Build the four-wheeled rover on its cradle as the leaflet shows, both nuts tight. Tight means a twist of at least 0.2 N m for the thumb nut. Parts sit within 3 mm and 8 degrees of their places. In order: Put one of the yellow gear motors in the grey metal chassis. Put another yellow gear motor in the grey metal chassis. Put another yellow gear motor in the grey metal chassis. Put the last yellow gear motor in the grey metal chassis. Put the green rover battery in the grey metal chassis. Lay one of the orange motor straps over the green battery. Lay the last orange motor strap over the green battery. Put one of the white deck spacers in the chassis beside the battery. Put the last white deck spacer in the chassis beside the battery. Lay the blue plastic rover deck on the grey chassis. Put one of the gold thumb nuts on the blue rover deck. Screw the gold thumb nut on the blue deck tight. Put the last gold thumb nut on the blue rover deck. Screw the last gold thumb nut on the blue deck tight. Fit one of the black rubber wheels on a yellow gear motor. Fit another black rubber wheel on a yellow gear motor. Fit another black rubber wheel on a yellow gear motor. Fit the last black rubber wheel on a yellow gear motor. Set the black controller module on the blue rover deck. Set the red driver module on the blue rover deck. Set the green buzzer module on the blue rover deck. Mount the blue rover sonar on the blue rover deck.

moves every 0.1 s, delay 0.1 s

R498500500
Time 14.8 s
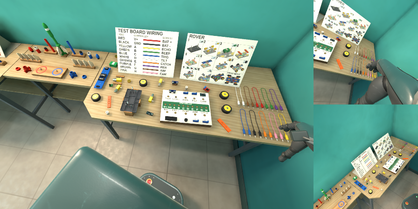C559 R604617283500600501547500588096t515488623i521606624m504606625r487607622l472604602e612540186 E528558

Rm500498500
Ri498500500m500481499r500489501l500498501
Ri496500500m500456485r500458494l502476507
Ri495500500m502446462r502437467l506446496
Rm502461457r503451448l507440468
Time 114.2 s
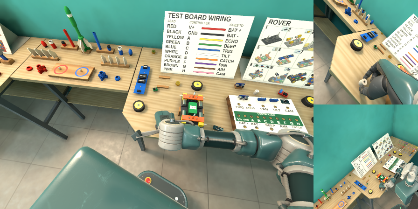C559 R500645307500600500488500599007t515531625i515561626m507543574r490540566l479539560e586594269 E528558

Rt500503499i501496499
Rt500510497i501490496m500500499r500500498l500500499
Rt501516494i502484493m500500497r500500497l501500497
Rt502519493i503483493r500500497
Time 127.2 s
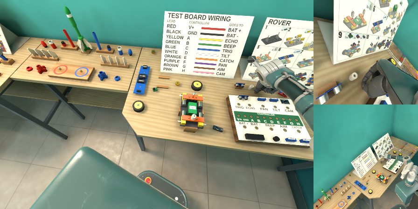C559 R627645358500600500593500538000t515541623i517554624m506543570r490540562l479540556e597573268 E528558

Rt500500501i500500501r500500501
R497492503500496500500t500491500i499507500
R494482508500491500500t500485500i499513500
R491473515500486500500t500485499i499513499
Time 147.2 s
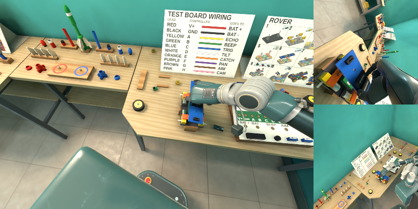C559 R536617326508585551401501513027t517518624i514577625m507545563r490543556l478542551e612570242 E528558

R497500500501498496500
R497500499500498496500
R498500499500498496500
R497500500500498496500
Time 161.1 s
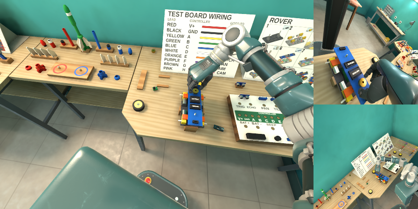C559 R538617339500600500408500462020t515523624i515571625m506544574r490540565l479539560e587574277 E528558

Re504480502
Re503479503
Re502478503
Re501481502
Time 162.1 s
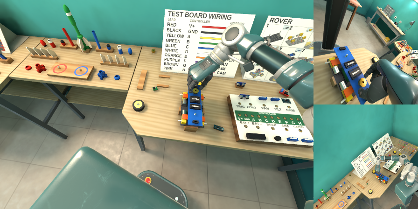C559 R538617339500600500408500462020t515523624i515571625m506544574r490540566l479539560e589562278 E528558

R498499499500491500500
R499502499
R499505499500498500500
hold
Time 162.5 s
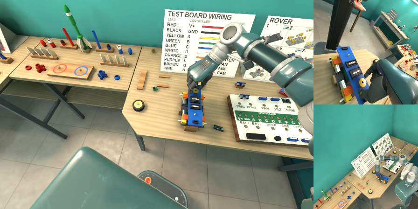C559 R538617339500600500411500454020t515523624i515571625m506544574r490540566l479539560e587562279 E528558

hold
hold
Rt500505500i500495500
Rt500511500i500490500
R499500500t500505499i500495499
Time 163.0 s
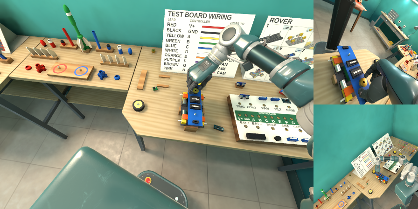C559 R538618339500600500411500454018t515524624i515570625m506544574r490540566l479539560e587563279 E528558

Rt500499500i500499500
Rt500506498i501491498m500500499l500501499
R499500500500504500500t501515496i502484495m500500497r500500497l500500498
R499500500500522500500t502520494i503479493l501500497e516498486
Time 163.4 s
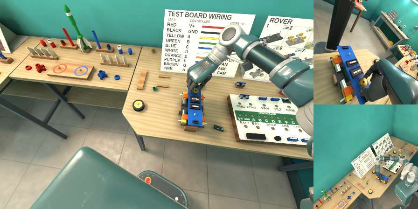C559 R538619340500600500411500455011t515528624i515565626m506544573r490540565l479539559e587563279 E528558

R499500499500542499500m500500497r500500497l501500497
R499499498500552499500i503482494m500500497r500500497
R499499498500553500500m500500497l500500498e530490467
R498499499501548501500m500500497r500500497l500500498e523480473
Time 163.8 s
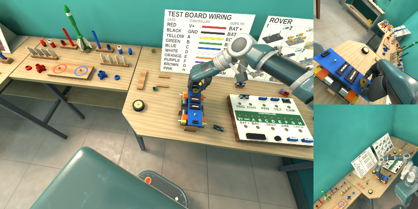C559 R538619340501600499401501513010t514529624i515563625m506544569r491540561l479539556e597562270 E528558

R498500499501542500500
R497500499500535500500m500500497r499501497l500501498e507471490
R497499499500520500500
Rt505520494m500500497l500501498
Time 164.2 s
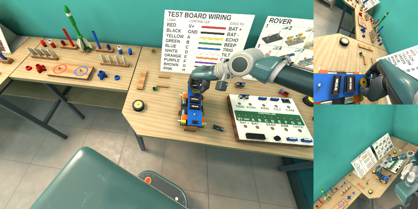C559 R538619340500600499423501564010t513529624i516563625m507544566r490541558l479540553e604551262 E528558

R498500499
Rm500501498r500501499l500501499
R498500499500504500500
R498499499500515500500
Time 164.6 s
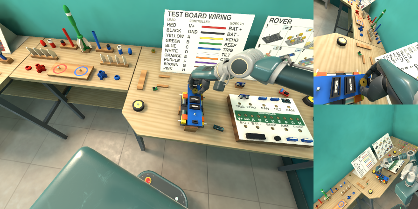C559 R538619340500600500425500566010t513529624i516563625m507545563r490542557l478541552e604549262 E528558

R498499498500526499500t505520494r500501499l500501499e499483499
R498499497500530499500e501496498
R497499497500534499500e504520497
R498499498500540500500
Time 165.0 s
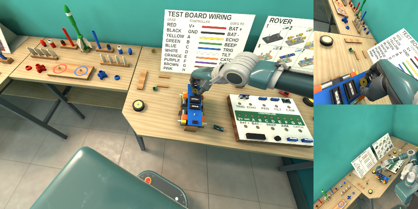C559 R538618339500600499454501589010t514530624i515564625m507545563r490543556l478542551e604545261 E528558

R498499500501545500500
R497499500501549499500
R497499500500546499500
R497498501500528499500e487525515
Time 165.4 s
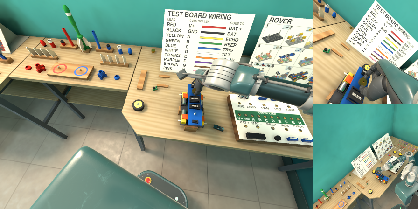C559 R538618339499600500519500598010t514530624i515564625m507545563r490543556l478542551e601553265 E528558

hold
hold
R499499500
hold
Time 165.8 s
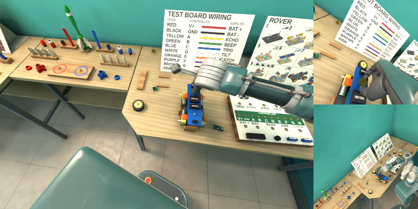C559 R538618339500600500534500594010t514530624i515564625m507545563r490543556l478542551e598559269 E528558

R498499500500507499500t505519494
R497499500500526499500
R495499501500544499500e470508530
R495498501500553499500e462508534
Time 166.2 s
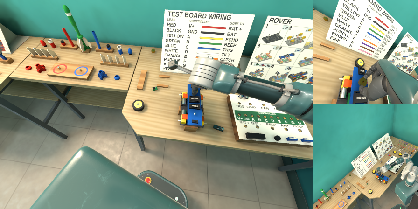C559 R538619339500600500556501583010t515530624i515564625m507545563r490543556l478542551e595561272 E528558

R496498501500554499500e460494533
R497499501500554499500e461476530
R498499501500548499500e465471525
R498498501500528499500
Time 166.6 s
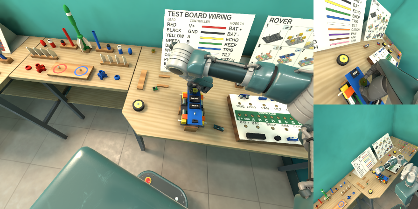C559 R537618339500600500598500519010t514530624i515564625m507545563r490543556l478542551e580557285 E528558

R499498501500510499500
hold
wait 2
Rt504512496i502488496
R498498500500496500500t501503499i500497499
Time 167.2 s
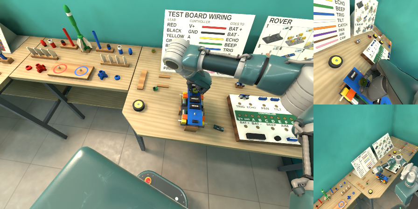C559 R538619339500600500600500503010t514530624i515564625m507545563r490543556l478542551e575554288 E528558

R498497500500478500500t500499500i500501500e509477494
R499496501500458500500t500498500i500501500
R499496500500448501500t500498500i501500500
R499498499500446501500t500497500i500501500
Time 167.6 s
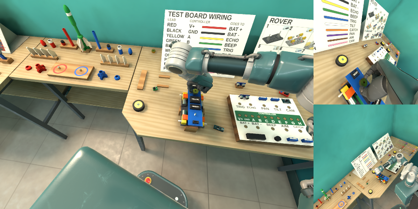C559 R538618339500600500594500534013t514529624i515567626m507545563r490543556l478542551e579547285 E528558

R500499499500446500500t500496500i500503499m500499503r500499502l500499501
R500499499500446500500m500499507r500497503l501497503e534493467
R500500499500446501500i500502500m500498507r500498506l500499504
R500500499500448501500t501499500m500500506r500499504l501499503e527495468
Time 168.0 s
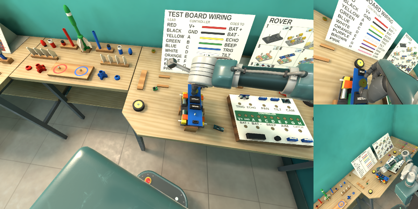C559 R538617339501600499541501591017t514525624i515570625m507544566r490541558l478541552e594544273 E528558

R500500499500454501500m500500502r500500503l501499505
R499500500500460501500m500500502r500500502
R499500500500464501500m500500502r500500502l500500504e506492490
R500500501500467501500r500500502l500500502
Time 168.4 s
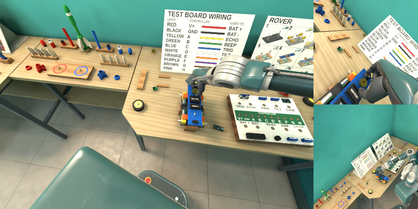C559 R537617339501600499473501596018t515524624i515571625m507543571r490540563l479539558e602541263 E528558

R501499502501470501500m499500502r500500502
R500500501500471501500r500500502e506523497
R499500500500469501500m500500501e507542497
R499500500500464501500
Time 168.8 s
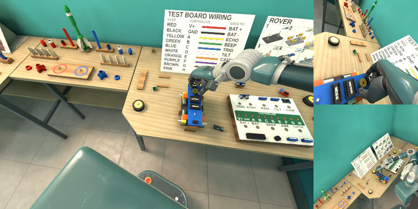C559 R538618340501600500433501574018t515524624i515571625m506543574r490540565l479539560e603543262 E528558

R499500500500460500500e493553509
R498500500500454500500
R499502499500449500500
R499499500501447500500
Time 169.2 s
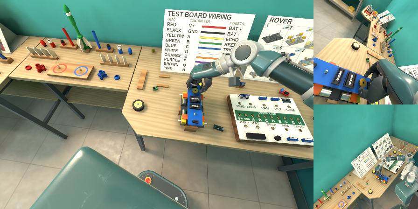C559 R538617339500600499403500525018t515524624i515571625m506543574r490540566l479539560e600563266 E528558

R498500500500447500500e462501538
R498501500500461500500
R499503500500482499500
hold
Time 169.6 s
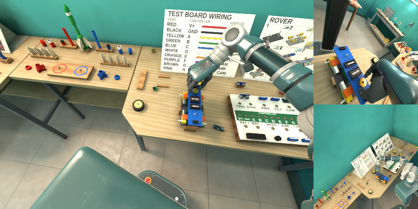C559 R538618339499600500410499457018t515524624i515571625m506543574r490540566l479539560e588565278 E528558

hold
hold
hold
R498500500t500503500i500496500
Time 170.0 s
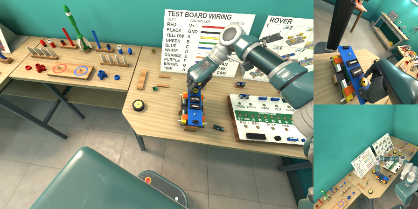C559 R538618339500600500412500453018t515524624i515571625m506543574r490540566l479539560e587565279 E528558

R498500500t500508500i500491500
Rt500502500i500497500
Rt500508499i501492498m500500498r500500498l500500498
Rt501515496i502485495m500500497r500500497l501500497
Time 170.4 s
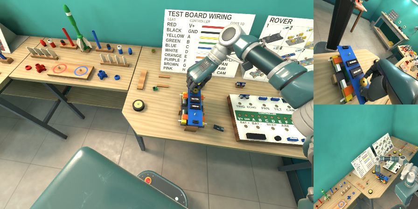C559 R538619340500600500411500453012t515528624i515566626m507543574r490540566l479539560e587565279 E528558

R499499500500504500500t502519494i503482494m500500497r500500497
R499499499500522499500m500500497r500500497l501501497
R499499499500542499500t501518494i503481494m500500497r500500497e530500472
R499499498500552500500m500500497r500500497l500500498
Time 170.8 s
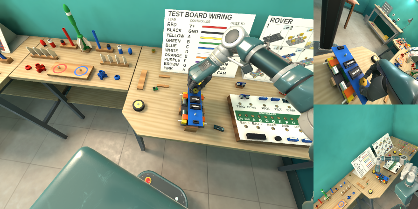C559 R538619339501600500403501474009t515530624i516565625m507543570r490540562l479540556e590565277 E528558

R499499499500553500500m500500497r500500497l500500498e531492465
R498499499501548500500e524484472
R498499499501542500500t505518495m500500497r500501498l500501498e517476480
R498499499501539500500
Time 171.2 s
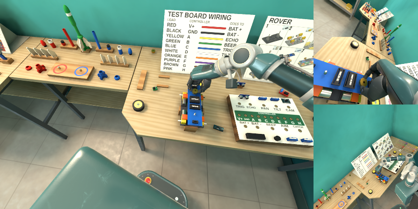C559 R538619340501600500411501545009t513530624i516564625m507543567r490540559l479540553e602562264 E528558

R498499499500535500500
R498499499500533500500t506519494i502483494m500501498r499501499l500501499e501475498
R498499499500532499500
R497499499500534499500
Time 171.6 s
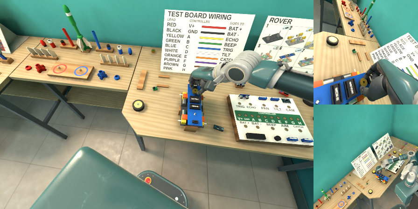C559 R538618339500600499444501583010t514529624i516564625m507544564r490541557l478541552e605551260 E528558

R497499499500537499500m500501499r500501499l500501499
R497499499501539499500
R497499500501545499500e486507520
R497499500500551499500
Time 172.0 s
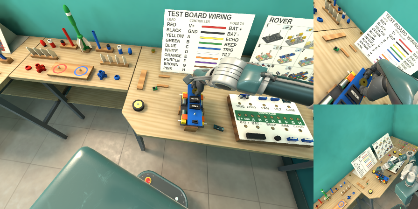C559 R538618339500600500496500600010t514530624i515564625m507545563r490542556l478542551e603550263 E528558

R496499500500554499500e470506535
R497499500500555498500e466508536
R497499500500555498500
R497499500499554498500e462512531
